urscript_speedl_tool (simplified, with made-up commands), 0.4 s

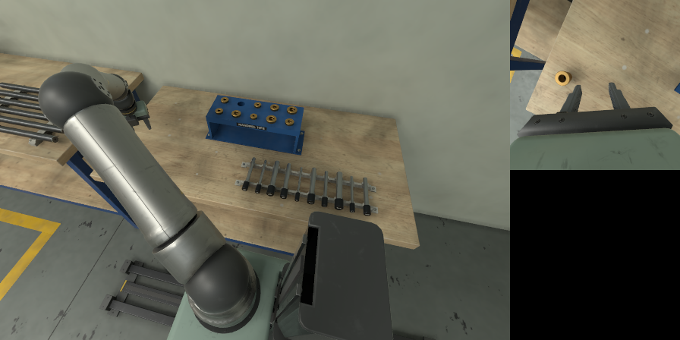R -447 623 671, -9 97 24, 93 0 36, 51. Base. Camera 727, 0 80 60, 100 0 0

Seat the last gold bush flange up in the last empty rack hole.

speedl(in_tool([0.028, -0.177, 0.071, 0.04, 0.00, -0.07]), a=5)
rq_move(137)
set_base([0.000, 0.000, 0.000])
